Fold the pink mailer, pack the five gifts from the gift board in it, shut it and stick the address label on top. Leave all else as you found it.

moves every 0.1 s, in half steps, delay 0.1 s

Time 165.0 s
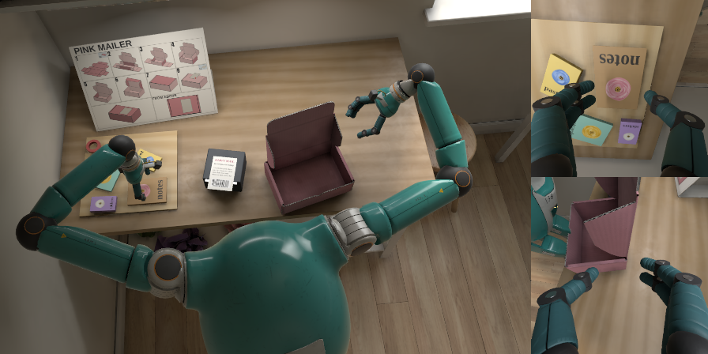C564 R561827453433572481472500596058t500462645i512537647m488537647e619811397 L396854415500600501508501400085t500552646i512449647m488450647e356784352

L496534498t500501500i500499500m500499500e499506501
L496536498i500502500e500504503
L499538501
L500528500
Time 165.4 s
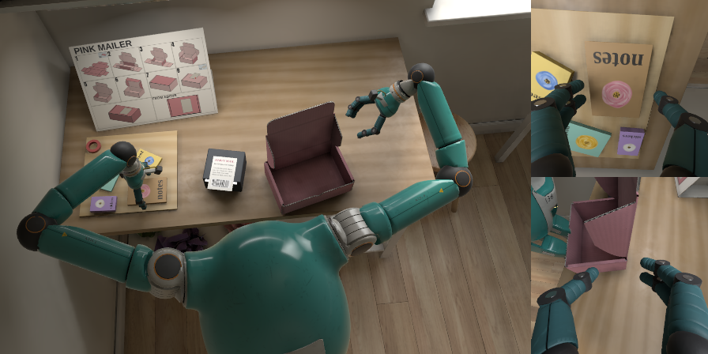C564 R561827453433572481472500596058t500462645i512537647m488537647e619811397 L395862415500600501508501400095t500557646i512444647m488445647e356785353

L500514500
hold
hold
Lt500496500i500505500m500504500
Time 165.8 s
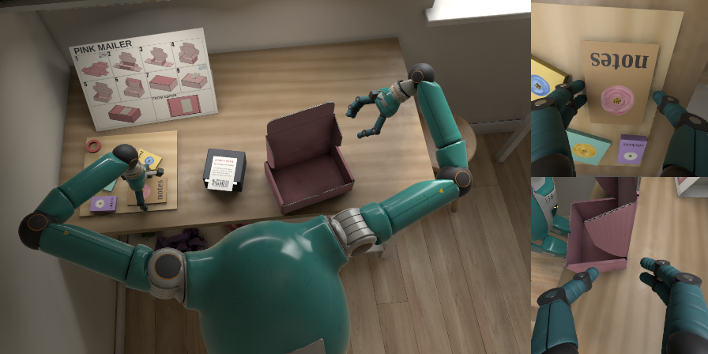C564 R561827453433572481472500596058t500462645i512537647m488537647e619811397 L395864415500600501508501400095t500557645i512445647m488445647e356786354

hold
Li500505500
Lt500495500i500505500m500505500
Li500505500
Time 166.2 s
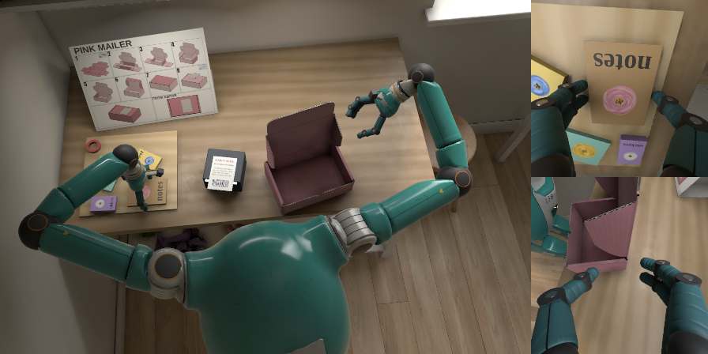C564 R561827453433572481472500596058t500462645i512537647m488537647e619811397 L395864415500600501508501400090t500555645i512450646m488447647e356786354

Lt500495500i500506500m500505500
Lt500495500i500501500m500505500
Lt500500501m500505500
Lm500506500
Lt500498500i500501500m500501500
Lt500494500i500504500m500502500
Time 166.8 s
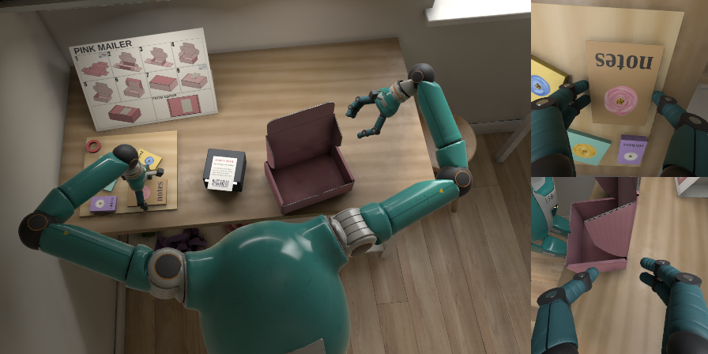C564 R561827453433572481472500596058t500462645i512537647m488537647e619811397 L395864415500600501508501400087t500555645i512450646m488451646e356786354

Lt500490500i500507500m500505500
L499504501
Lt500490501i500508501m500507501
L499502501t500490501
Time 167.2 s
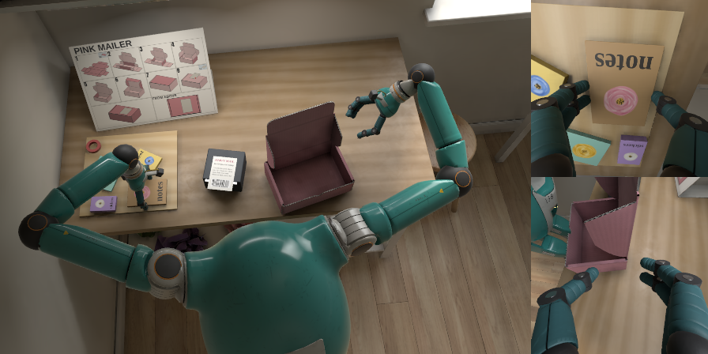C564 R561827453433572481472500596058t500462645i512537647m488537647e619811397 L395864415500600502508502400085t500554645i512452647m488452647e356786354

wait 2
L497496500
L500482500
L507450499500506500500
L519422497500514500500
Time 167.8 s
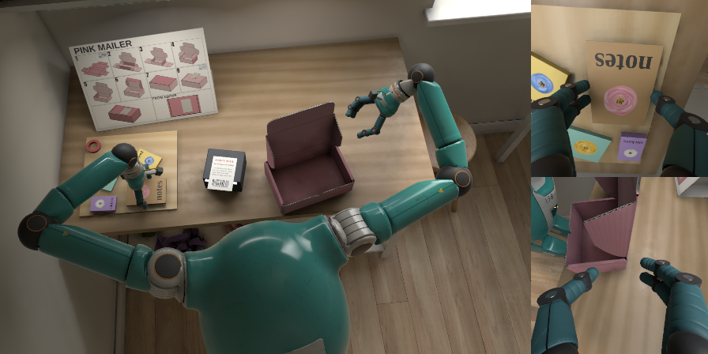C564 R560827453433572481472500596058t500462645i512537647m488537647e619811397 L395859415500600502506502400085t500553645i512451647m488451647e356784353

L536428492500524500500
L552448489500532500500
L567466486500536500500e514482528
L585476484500536500500e519484542
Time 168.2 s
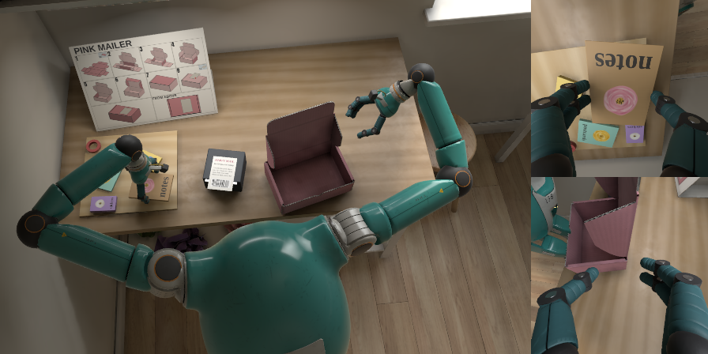C564 R560827453433572481472500596058t500462645i512537647m488537647e619811397 L406846413500600502483502401085t500553645i512451647m488451647e358780355

L595486480497534500500e524486554
L599492479497534500500e533486564
L602494479500534500500
L602496479500534500500
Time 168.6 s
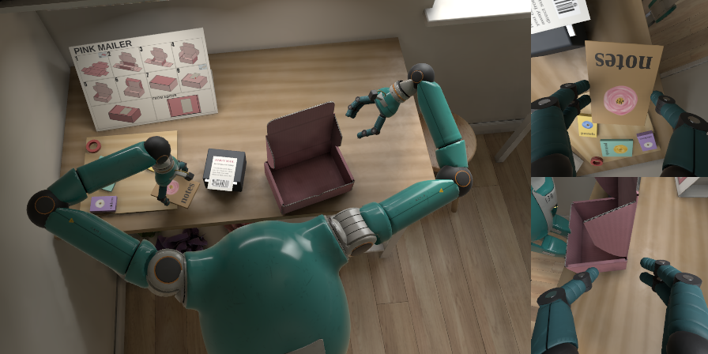C564 R561827453433572481472500596058t500462645i512537647m488537647e619811397 L428844408500600501458501409085t500553645i512451647m488451647e364777369

L602498479499534499500
L600496478499534499500
L600496478499532499500e569486572
L603496478499532499500e581482570
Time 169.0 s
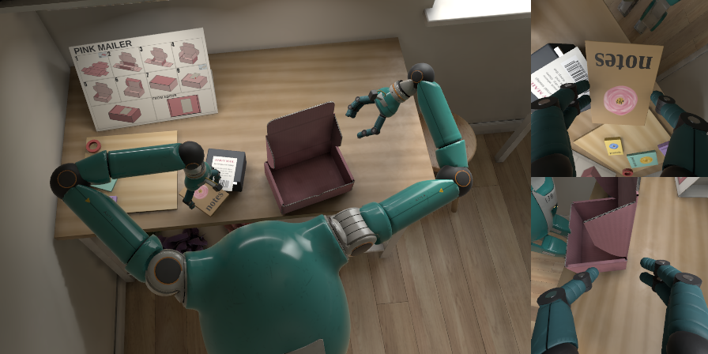C564 R560827453433572481472500596058t500462645i512537647m488537647e619811397 L450843403500600501437500423085t500553645i512451647m488451647e378775386

L605494479501534499500
L603494481501534499500
L603496486499532499500
L602498495499528499500
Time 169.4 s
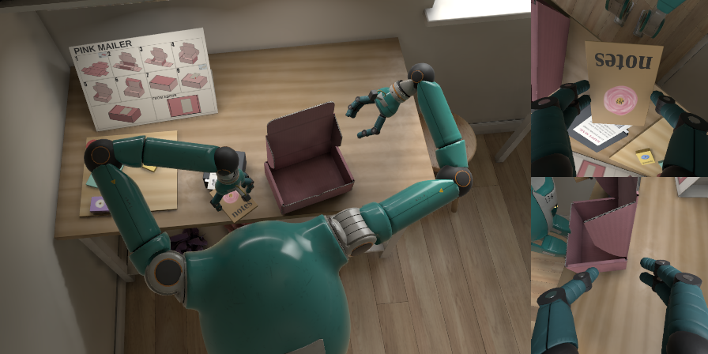C564 R561827453433572481472500596058t500462645i512537647m488537647e619811397 L473842400500600501419501441085t500553645i512451647m488451647e399773400

L602498506500526500500e601498539
L601498517500522500500e602500530
L600498531499516499500e595504523
L594498542500512497500
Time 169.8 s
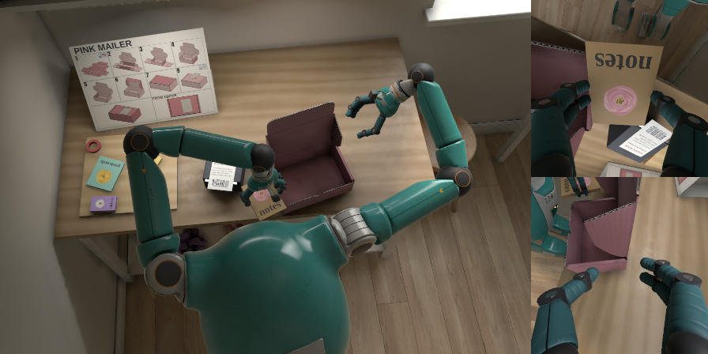C564 R561827453433572481472500596058t500462645i512537647m488537647e619811397 L495842403500600500411500455085t500553645i512451647m488451647e421773407

L591498548501512499500
L590500551501510499500
L590504554501508499500
L583514555501508499500e585522497
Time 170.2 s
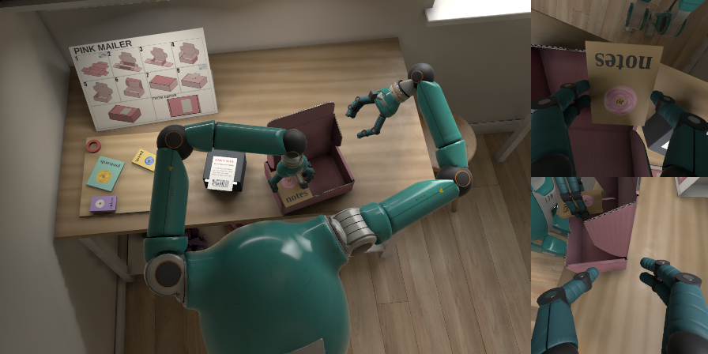C564 R561827453433572481472500596058t500462645i512537647m488537647e619811397 L515842414500600500407500462085t500553645i512451647m488451647e441777409

L562542555501506499500e565534498
L535570552e541550504
Re500500500 L515590541e522554507
L504594523501500499500
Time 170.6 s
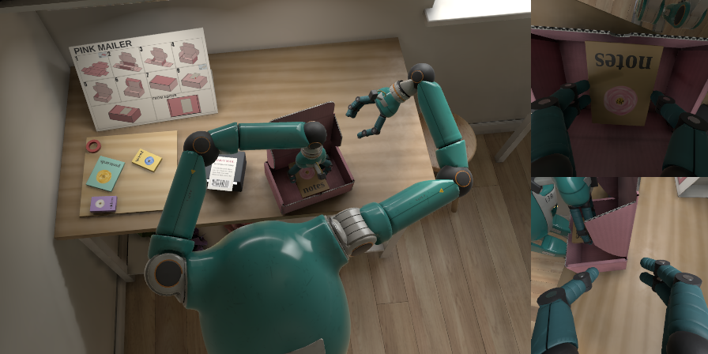C564 R561827453433572481472500596058t500462645i512537647m488537647e619811397 L525858425500600500406500465085t500553645i512451647m488451647e453787409

L501564510
L500532503
L499510501
Lt500493500i500506500m500505500
